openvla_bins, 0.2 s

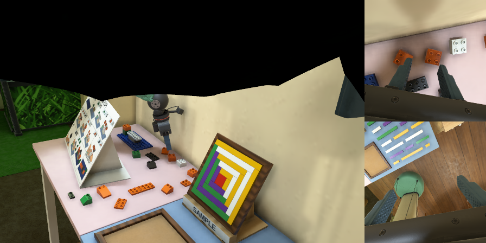R 91 -37 253, -7 92 38, 35 38 -86, 110. L -62 100 1350, 18 89 41, 18 38 -91, 47. Base. Camera 672, 6 -92 -38

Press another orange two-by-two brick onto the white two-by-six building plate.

128 128 128 128 128 128 255 137 139 123 129 130 129 110 128 128 128
